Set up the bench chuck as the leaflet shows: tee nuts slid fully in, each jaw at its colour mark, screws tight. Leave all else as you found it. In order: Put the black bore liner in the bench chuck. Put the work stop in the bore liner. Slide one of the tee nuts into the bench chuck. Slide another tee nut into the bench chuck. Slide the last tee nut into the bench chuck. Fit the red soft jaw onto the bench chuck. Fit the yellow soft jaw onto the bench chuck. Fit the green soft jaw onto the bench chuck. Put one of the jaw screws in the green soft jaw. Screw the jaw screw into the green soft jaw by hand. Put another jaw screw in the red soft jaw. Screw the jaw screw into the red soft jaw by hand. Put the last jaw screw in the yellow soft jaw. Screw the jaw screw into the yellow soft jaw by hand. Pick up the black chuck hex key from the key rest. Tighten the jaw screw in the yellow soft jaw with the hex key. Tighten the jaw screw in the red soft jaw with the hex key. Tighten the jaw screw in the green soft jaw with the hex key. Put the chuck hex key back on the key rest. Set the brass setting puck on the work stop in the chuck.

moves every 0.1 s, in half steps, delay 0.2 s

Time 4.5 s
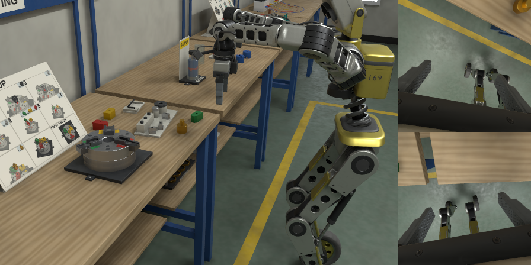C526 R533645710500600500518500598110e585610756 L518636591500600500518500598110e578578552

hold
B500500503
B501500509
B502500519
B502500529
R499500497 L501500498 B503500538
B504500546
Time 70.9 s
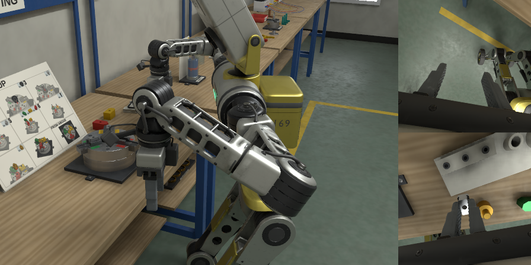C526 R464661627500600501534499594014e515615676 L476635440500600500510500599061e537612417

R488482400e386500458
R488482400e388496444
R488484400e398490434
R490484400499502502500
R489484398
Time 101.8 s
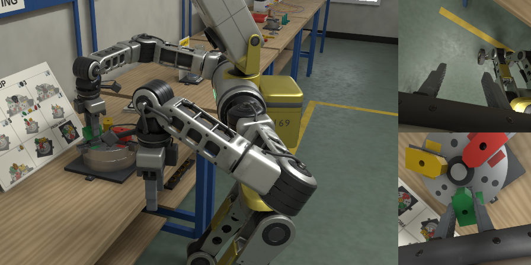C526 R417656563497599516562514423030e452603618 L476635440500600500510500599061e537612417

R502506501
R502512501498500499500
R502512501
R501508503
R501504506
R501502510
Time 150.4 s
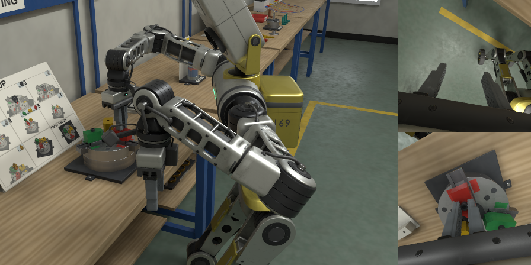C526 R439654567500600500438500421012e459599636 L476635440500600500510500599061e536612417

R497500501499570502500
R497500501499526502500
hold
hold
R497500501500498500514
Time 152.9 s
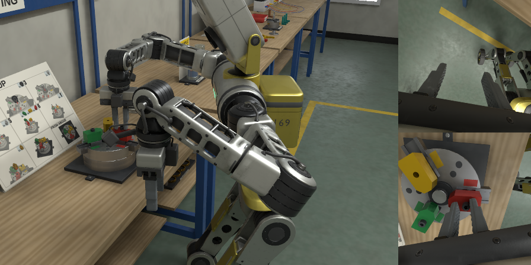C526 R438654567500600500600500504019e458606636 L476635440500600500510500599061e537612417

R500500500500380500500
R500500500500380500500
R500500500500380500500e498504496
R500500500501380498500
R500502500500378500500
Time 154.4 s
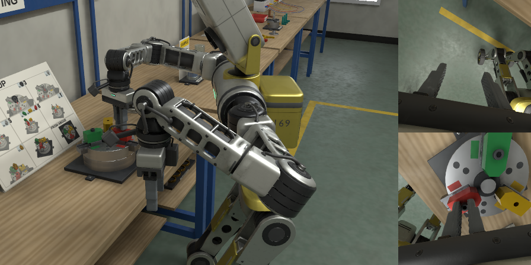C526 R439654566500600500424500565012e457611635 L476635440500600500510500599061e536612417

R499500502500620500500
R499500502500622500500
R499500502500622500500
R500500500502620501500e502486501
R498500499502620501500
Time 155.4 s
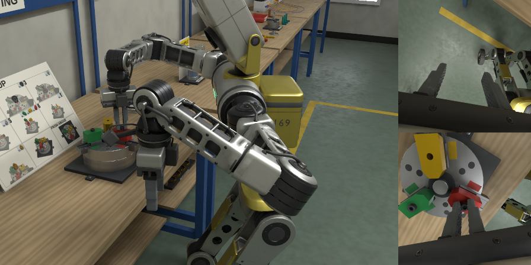C526 R439654567500600500598500522012e458607636 L476635440500600500510500599061e537611417

R497500501502622501500
R497500501502622501500
R497500501501620503500
R497500501501620503500e503486499
R497500501501622503500
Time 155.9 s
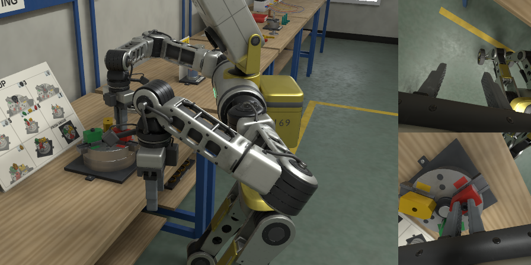C526 R439654567501600500562500422012e458604636 L476635440500600500510500599061e537611417

R496500502500622500500
R496500502500620500500e503486499
R496500502502620501500
R496500502502622501500
R496500502502622501500
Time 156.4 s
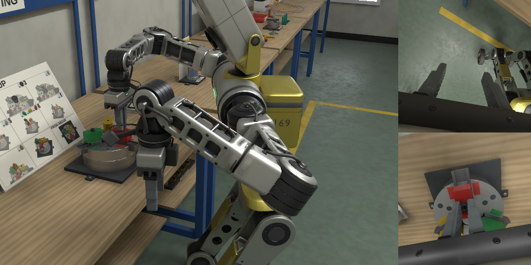C526 R439654566501600500457500410012e459601636 L476635440500600500510500599061e537611417

R498500503502612501500e504482501
R498500503501570503500
R498500503501526503500
hold
R496500502
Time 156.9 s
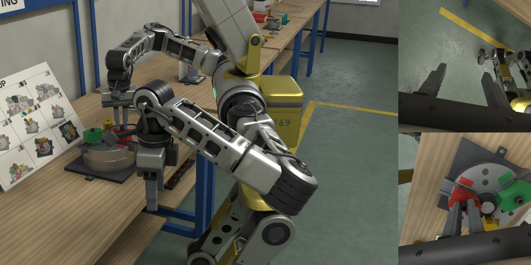C526 R439654566500600500403500475012e460597636 L476635440500600500510500599061e537611417

R496500502500500500514
R496500502500500500507
R500500500500490500500
R502500501502450501500
R502500501502406501500
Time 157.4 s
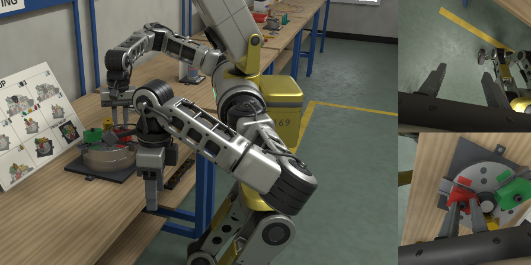C526 R438654567500600500403500475019e460597636 L476635440500600500510500599061e537611417

R500500500500384500500
R500500500500378500500
R500500500500378500500
R500500500500380500500e498508499
R500502500500380500500
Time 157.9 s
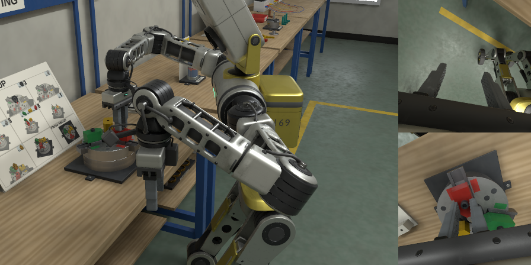C526 R438654567500600500461500408019e459600636 L476635440500600500510500599061e537611417

R500500500500380500500
R500500500500380500500
R500500500500380500500
R500500500500378500500e498508499
R500500500500378500500
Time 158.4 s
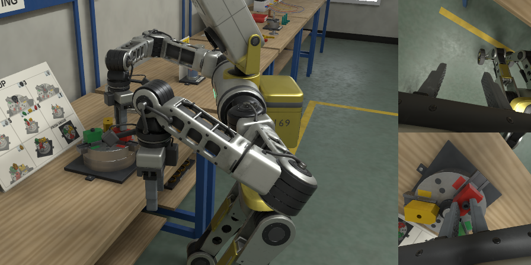C526 R438654567500600500565500424019e458603636 L476635440500600500510500599061e537611417

R500500500500380500500
R500500500500380500500
R500500500500380500500
R500500500500378500500e500502500
R500500500500378500500
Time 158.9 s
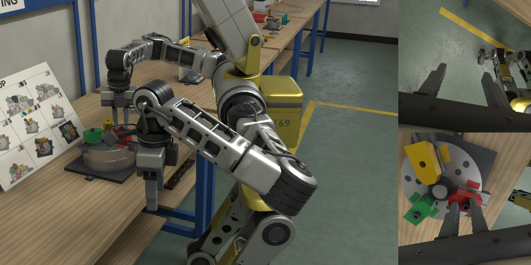C526 R438654567500600500597500526019e458606636 L476635440500600500510500599061e537612417

R500500500500380500500
R500500500500380500500
R498500499500380500500
R500500500500380500500
R500500500500378500500
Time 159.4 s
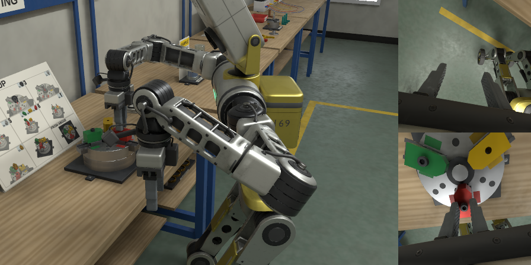C526 R438654567500600500518501598019e458608636 L476635440500600500510500599061e537612417

R500500500500378500500e500500500
R500500500502388501481
R500500500502430501500
R499500502502474501500
hold
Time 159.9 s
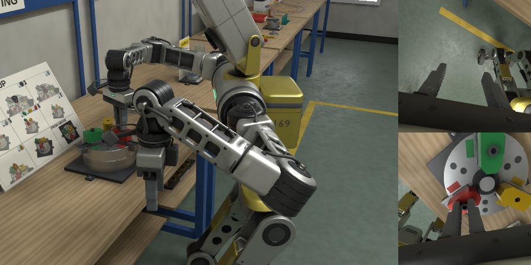C526 R439654567500600500424500565012e457610636 L476635440500600500510500599061e537612417

R499500502500508500500
R499500502500552500500
R499500502500596500500
R499500502500616500500
R499500502500622500500
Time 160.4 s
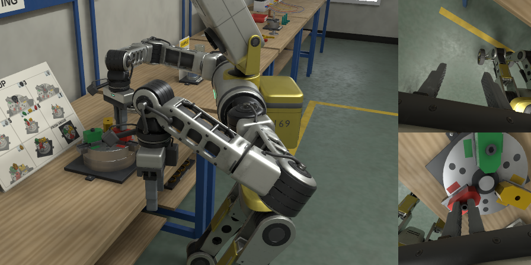C526 R439654567500600500438500578012e457610635 L476635440500600500510500599061e537612417

R499500502500622500500
R499500502500622500500e502488501
R497500501500622500500
R497500501500622500500
R497500501499622502500
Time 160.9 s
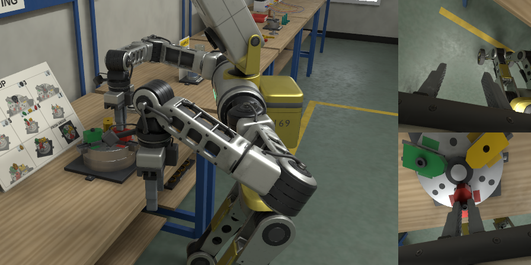C526 R439654567501600500543500590012e458609636 L476635440500600500510500599061e537612417

R498500499501622503500e504486505
R497500501502620501500
R497500501500620500500
R497500501499622502500
R497500501501622503500
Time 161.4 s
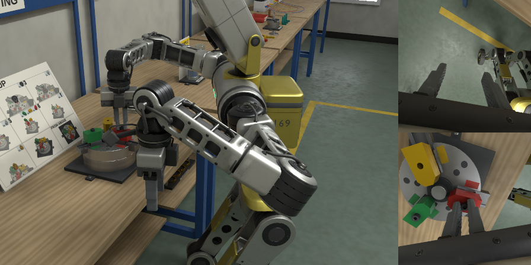C526 R439654567501600500600499501012e458606636 L476635440500600500510500599061e537612417

R497500501502622501500e501486498
R497500501502622501500
R497500501501622503500
R497500501501622503500
R497500501500622500500e503486499
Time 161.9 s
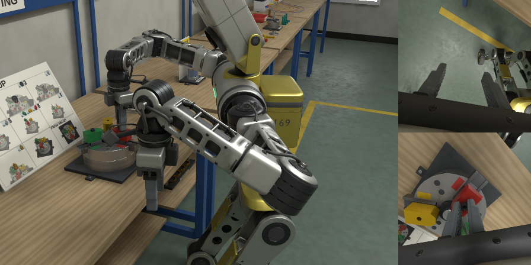C526 R439654567500600500544500410012e458603636 L476635440500600500510500599061e537611417

R496500502500622500500
R496500502502620501500
R496500502502620501500
R496500502502622501500e504482501
R496500502502614501500
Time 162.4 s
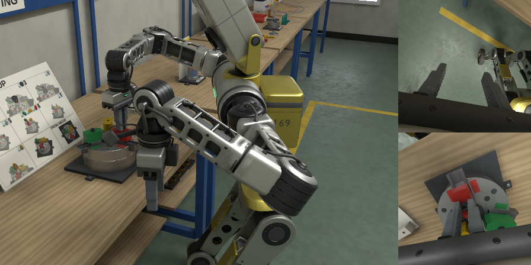C526 R439654567500600500439500421012e459601636 L476635440500600500510500599061e537611417

R496500502501572503500
R496500502501528503500
hold
hold
R496500502500500500514
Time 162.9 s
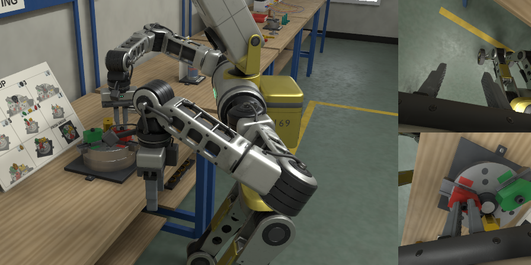C526 R439654567500600500403500476012e460598636 L476635440500600500510500599061e537612417

R496500502500500500507
hold
hold
R503500499501490503500
R500500500499450502500
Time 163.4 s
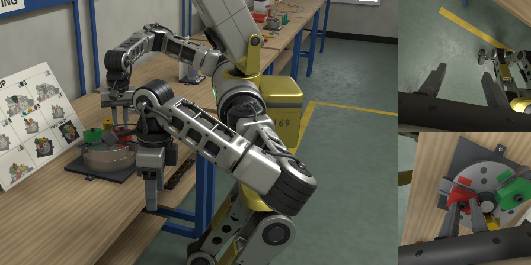C526 R438654567501600500403501476019e460598636 L476635440500600500510500599061e537612417

R500500500500406500500
R500500500500384500500
R501500498500378500500e499506502
R500500500500378500500
R500500500500380500500
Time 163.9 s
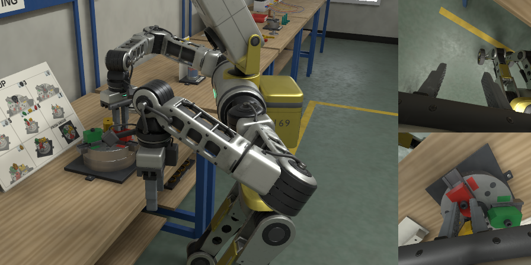C526 R438654567500600500441500419019e459600636 L476635440500600500510500599061e537612417

R500502500500380500500
R500500500500380500500
R500500500500380500500
R500500500500380500500
R500500500500378500500e498508499
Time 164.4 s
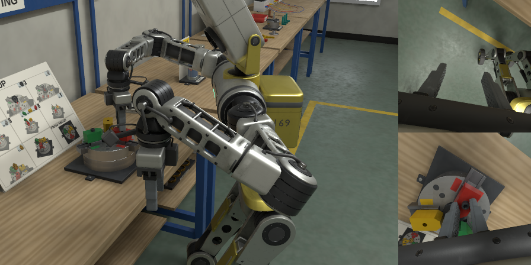C526 R438654567500600500547500412019e459603636 L476635440500600500510500599061e537611417

R500500500500378500500
R500500500500380500500
R500500500500380500500
R500500500500378500500e500502500
R500500500500378500500
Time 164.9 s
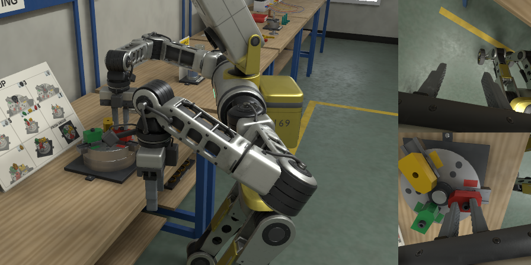C526 R438654567500600500600500504019e458606636 L476635440500600500510500599061e537612417

R500500500500380500500
R500502500500380500500
R500500500500380500500
R500500500500380500500
R500500500500380500500
